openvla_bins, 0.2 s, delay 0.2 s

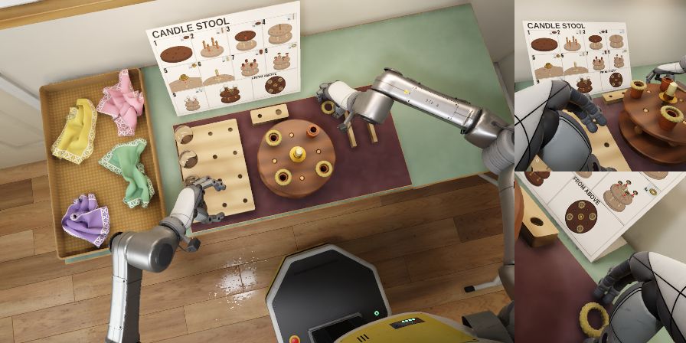R 234 -214 1119, -1 17 99, -55 -83 13, 54, tips 13 16 134, 26 86 135, 7 85 135, -11 43 71. L -98 78 895, 61 8 79, 10 98 -18, 55, tips 13 -15 134, 26 -86 135, 7 -86 136, -11 -43 71. Base. Camera 1087, 0 -18 -98

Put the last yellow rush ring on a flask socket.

128 128 129 128 128 128 95 128 130 128 128 125 128 128 125 128 128 128 128 128 128 128 128 128 128 136 128 128 128 128 128 128 128 128 128 128 128 128 128 128 128
